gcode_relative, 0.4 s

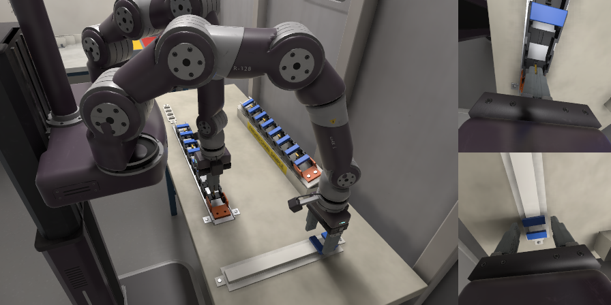R 465 -336 48, 0 0 -100, 0 100 0, 64. L 271 -67 53, 0 0 -100, 100 -1 0, 3. Base. Camera 69 -694 658, 30 75 -59, 93 -36 2

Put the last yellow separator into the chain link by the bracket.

T1 G91 G1 X-1.6 Y-0.2 Z-6.3 A0.0 B0.0 C-0.3 S63.7
T2 G91 G1 X-0.5 Y0.3 Z-3.2 A0.0 B0.0 C0.0 S0.0
